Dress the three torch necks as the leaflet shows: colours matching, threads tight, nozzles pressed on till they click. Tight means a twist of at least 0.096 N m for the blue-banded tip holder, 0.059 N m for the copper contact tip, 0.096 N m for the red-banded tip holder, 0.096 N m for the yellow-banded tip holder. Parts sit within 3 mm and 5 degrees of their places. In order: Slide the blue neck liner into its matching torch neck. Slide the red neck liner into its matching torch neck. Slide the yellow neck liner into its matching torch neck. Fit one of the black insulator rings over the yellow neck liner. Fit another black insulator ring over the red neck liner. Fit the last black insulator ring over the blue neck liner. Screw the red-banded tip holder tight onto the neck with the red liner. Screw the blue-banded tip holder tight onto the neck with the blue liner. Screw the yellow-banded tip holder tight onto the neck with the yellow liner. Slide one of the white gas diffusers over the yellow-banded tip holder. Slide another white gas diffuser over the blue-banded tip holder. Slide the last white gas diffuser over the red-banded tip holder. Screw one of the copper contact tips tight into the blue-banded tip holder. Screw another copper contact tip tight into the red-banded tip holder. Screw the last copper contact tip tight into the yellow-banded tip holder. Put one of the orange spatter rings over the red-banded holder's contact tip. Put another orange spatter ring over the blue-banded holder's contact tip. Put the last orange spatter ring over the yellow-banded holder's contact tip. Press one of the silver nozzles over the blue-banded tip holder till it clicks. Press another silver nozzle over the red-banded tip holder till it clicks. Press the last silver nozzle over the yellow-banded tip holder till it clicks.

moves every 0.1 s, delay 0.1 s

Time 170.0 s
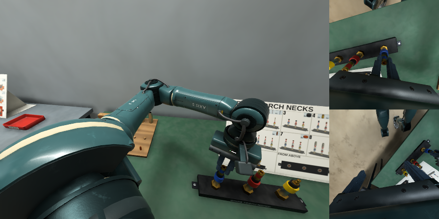C531 R584540240501600500435500576110e617521182 L550591307500600500423500564016e491545353 E550532

L500500500500557500500
L500500500501556500500
L500500499501556500500e501498500
L500500499500553501500
L500500499500535501500
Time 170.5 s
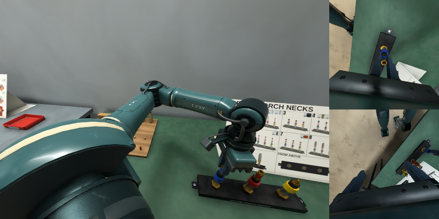C531 R584540240501600500435500576110e617521182 L550591307501600500522500597015e491545353 E550532

hold
hold
hold
L500500499500501500515
hold
